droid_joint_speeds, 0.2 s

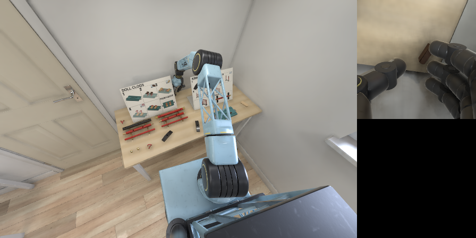R joints 14 66 17 63 -10 49 -110, 937 -53 56, 7 12 -99, -32 94 9, 29, tips 0 -27 175, 30 25 178, 0 25 178, -30 25 178. Torso joints 504. Base. Camera 10 183 905, 56 -16 -81, -27 -96 0

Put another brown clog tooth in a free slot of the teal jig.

[-0.02, 0.01, 0.00, 0.00, 0.00, -0.02, 0.02, 0.81, 0.000, 0.000, 0.000, 0.000, 0.000, 0.000, 0.000, 0.000, 0.000, 0.000, 0.000, 0.000, 0.000, 0.000, 0.000, 0.00]
